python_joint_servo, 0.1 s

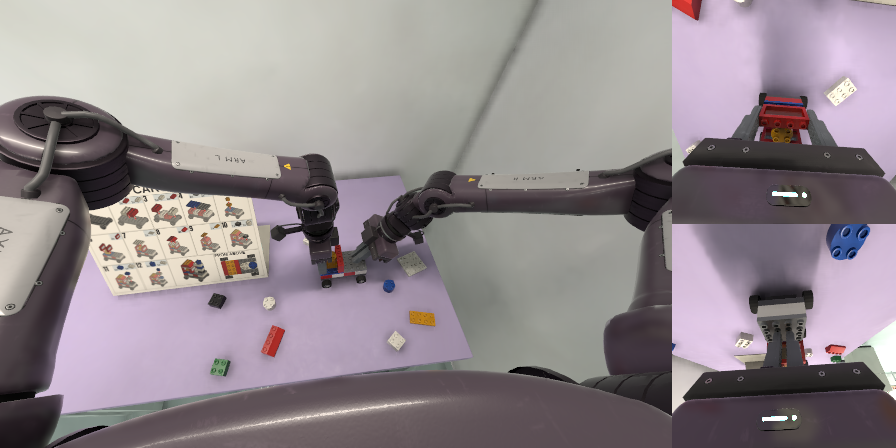R joints 92 50 -121 103 -33 16 53, 452 -103 77, -1 57 -82, -100 -3 0, 6. L joints 100 6 -118 91 -62 9 86, 451 -7 92, 1 0 -100, 100 2 1, 63. Torso joints 721. Base. Camera 129 -10 664, 60 -7 -80, -12 -99 0
right.servo_j([1.607, 0.866, -2.119, 1.806, -0.584, 0.282, 0.925])
right.gripper.move(0.006)
left.servo_j([1.738, 0.110, -2.066, 1.582, -1.090, 0.152, 1.493])
left.gripper.move(0.063)
torso.move(0.721)
base.move(0.000, 0.000, 0.000)

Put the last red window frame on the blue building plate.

right.servo_j([1.603, 0.861, -2.122, 1.800, -0.583, 0.278, 0.925])
right.gripper.move(0.008)
left.servo_j([1.737, 0.111, -2.066, 1.581, -1.090, 0.152, 1.492])
left.gripper.move(0.049)
